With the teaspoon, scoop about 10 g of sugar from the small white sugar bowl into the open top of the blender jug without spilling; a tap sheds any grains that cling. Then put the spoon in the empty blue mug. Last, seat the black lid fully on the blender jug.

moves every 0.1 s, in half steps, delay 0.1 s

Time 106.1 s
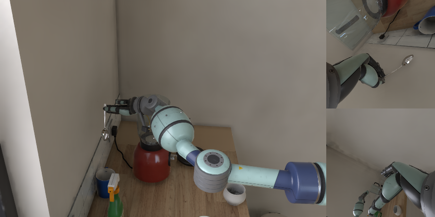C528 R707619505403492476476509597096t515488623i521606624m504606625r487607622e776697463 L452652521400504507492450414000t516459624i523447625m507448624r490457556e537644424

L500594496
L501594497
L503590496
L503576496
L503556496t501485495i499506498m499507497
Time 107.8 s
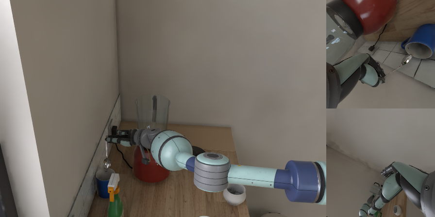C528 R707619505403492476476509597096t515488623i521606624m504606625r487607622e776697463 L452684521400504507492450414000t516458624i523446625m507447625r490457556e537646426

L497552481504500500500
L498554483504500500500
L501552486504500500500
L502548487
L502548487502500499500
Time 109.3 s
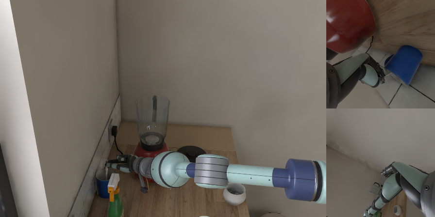C528 R707619505403492476476509597096t515488623i521606624m504606625r487607622e776697463 L452710515400503508492456410000t515459624i523446625m506448624r490457556e539651432

hold
Lt500501500i499499500m500499500
hold
Lt500503500i500497500m501496500
Lt500507499i500493499m500492500r500501503
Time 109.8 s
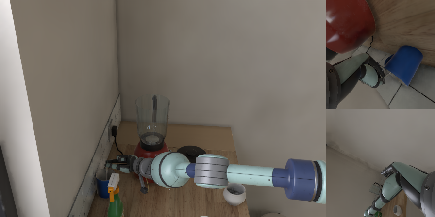C528 R707619505403492476476509597096t515488623i521606624m504606625r487607622e776697463 L452710515400503508492457410001t516461624i522444626m507446624r490457556e539651432

Lt499511500i501490500m500489501r500502506
Lt499510500i501491500m499490501r500502508
Lm500493501
Lr500501504
hold
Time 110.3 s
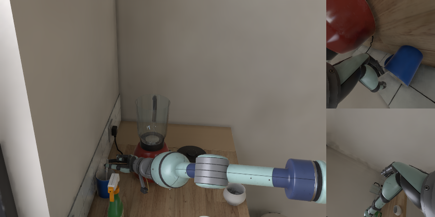C528 R707619505403492476476509597096t515488623i521606624m504606625r487607622e776697463 L452710515400503508492457410023t515472624i523434625m506434625r490459563e539651432

Lr500500502
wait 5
L502500495
hold
hold
hold
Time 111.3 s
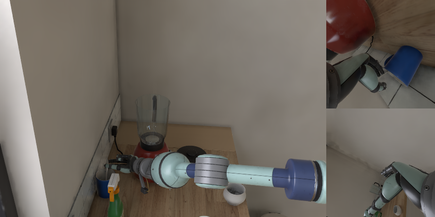C528 R707619505403492476476509597096t515488623i521606624m504606625r487607622e776697463 L452710515400503508492457410025t515473624i524433625m507433625r490460566e539651432

L517490493498500501500
L533478489497500499500
L538456482
L537438476
L529428473
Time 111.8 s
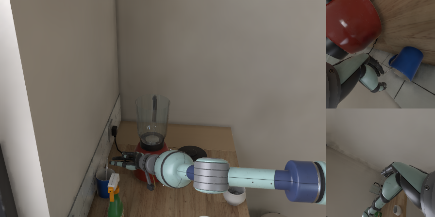C528 R707619505403492476476509597096t515488623i521606624m504606625r487607622e776697463 L459703513400503508492456411025t515473624i524433625m507433625r490460566e537648424

L522428473
L515442478
L510460485e503504496
L504478491
L500492496
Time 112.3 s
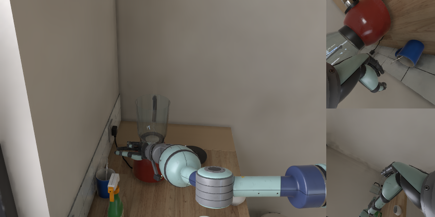C528 R707619505403491476476509597096t515488623i521606624m504606625r487607622e776697463 L464689508400504508491455411025t515473624i524433625m507433625r490460566e537645409

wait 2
Li500499500
Lt500504501i500494502m499504498
Lt500516503i498481503m498516486
Lt500529501i495472501m499521469
Lt500532498i495469497m500519458
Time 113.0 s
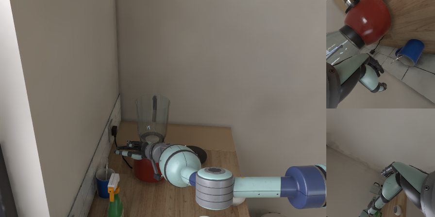C528 R707619505403492476476509597096t515488623i521606624m504606625r487607622e776697463 L464688508400503508492455411028t515475625i524429626m506435624r490460566e537645409

Lt500525496i494479495m501508465
Li496489497m501503483
Lm500501494
Lm500500496
hold
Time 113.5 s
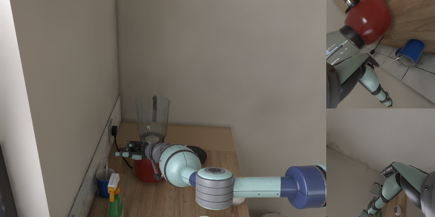C528 R707619505403492476476509597096t515488623i521606624m504606625r487607622e776697463 L464688508400503508492455411071t515512623i516395624m506457578r490460566e537645409

L503498496t500494502i499506502
L521496493502498495500t500491502i499509502
L547490486503498489500t500488501i499512501
L579484478507496480500t500488500i500511500
L604480474510494472500t500491499i500508499e501498477
